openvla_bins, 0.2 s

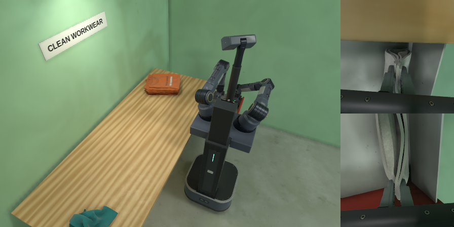R 664 -115 2243, 14 51 85, 41 -81 42, 9. L 511 -163 2297, 14 52 85, 41 -81 42, 11. Base. Camera 2184, -1 -73 -68

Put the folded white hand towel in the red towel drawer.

122 151 130 141 132 122 13 121 150 129 141 132 124 15 128 128 128
